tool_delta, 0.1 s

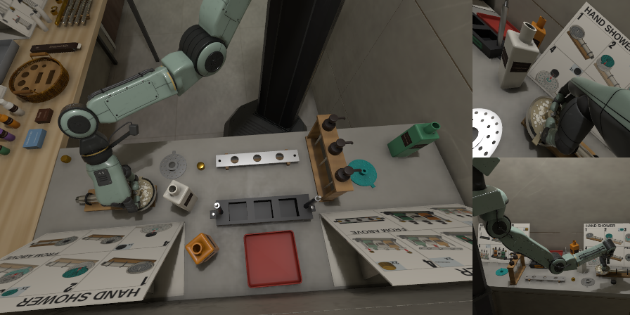R -321 625 146, 0 100 0, 21 0 -98, 6, tips 23 37 128, 25 72 131, 8 52 83, -14 48 74. Base. Camera 1468, -3 92 39, 100 3 0

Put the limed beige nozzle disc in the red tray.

R500500490500500500494t501509496i501490495m500500497r500500498 B500500500
